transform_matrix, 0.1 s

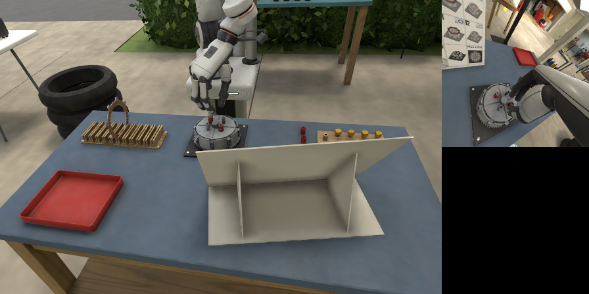R 505 106 134, 0 1 -100, 73 -68 -1, 22, tips 22 45 176, 33 88 178, 9 88 177, -14 57 94, -30 56 84. Base. Camera 1304 316 636, -75 -19 -64, -19 98 -7
matrix: 0.682 0.732 0.003 0.505 0.732 -0.682 0.015 0.106 0.013 -0.008 -1.000 0.134; gripper: 0.022; thumb: 0.022 0.045 0.176; index: 0.033 0.088 0.178; middle: 0.009 0.088 0.177; ring: -0.014 0.057 0.094; little: -0.030 0.056 0.084
base: 0.000 0.000 0.000

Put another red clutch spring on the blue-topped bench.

matrix: 0.710 0.704 -0.003 0.506 0.704 -0.710 -0.007 0.087 -0.007 0.003 -1.000 0.122; ring: -0.014 0.057 0.093; little: -0.030 0.056 0.083
